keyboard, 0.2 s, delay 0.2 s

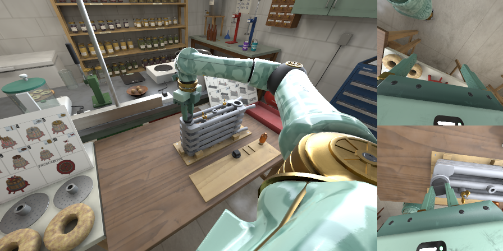R -3 360 489, 0 100 -1, 65 1 76, 25. L -435 291 -219, 1 100 0, -69 1 -73, 110. Base. Head -46 40. Camera 580, 0 65 76, 100 0 0

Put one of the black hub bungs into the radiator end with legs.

R> e24 x10
